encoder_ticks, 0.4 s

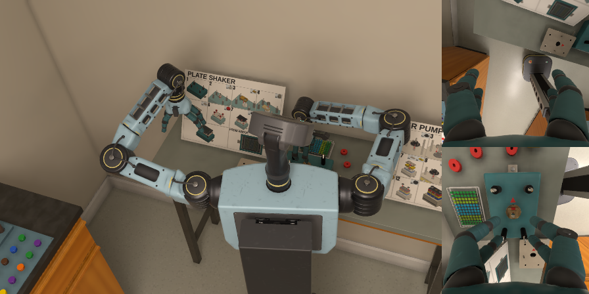R joints 91 27 -97 100 -91 83 88, 444 -56 133, -1 0 -100, -96 27 1, 45, tips 19 -31 131, 19 30 131, -19 31 131, -19 -30 131. L joints 110 77 -79 113 -73 116 -50, 379 348 344, 0 0 -100, 0 -100 0, 112, tips 19 66 131, 19 -66 131, -19 -66 131, -19 66 131. Torso joints 780. Base. Camera -830 -96 1638, 64 17 -75, 12 -98 -12
3080,2358,939,3187,1018,2992,3053,45,19,-31,131,19,30,131,-19,31,131,-19,-30,131,3298,2929,1145,3332,1215,3363,1475,112,19,66,131,19,-66,131,-19,-66,131,-19,66,131,780,0,0,2048

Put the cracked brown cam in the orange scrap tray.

3050,2323,923,3145,989,2961,3051,45,19,-31,131,19,31,131,-19,31,131,-19,-31,131,3298,2930,1145,3332,1216,3363,1475,112,19,66,131,19,-66,131,-19,-66,131,-19,66,131,780,0,0,2048
